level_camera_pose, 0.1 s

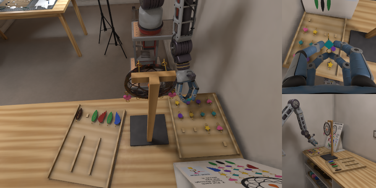R 217 599 372, 19 76 -62, -96 0 -28, 21, tips 19 -19 146, 18 19 146, -18 5 146, -18 -7 146. Base. Camera 1551, -2 83 56, 100 2 0
R554650343519576438404500472021t500500500i500500500m500500500r500500500 B500500500

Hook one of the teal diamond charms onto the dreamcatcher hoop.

R553645340521565427404500473006t500508497i500489496m500489495r500509496
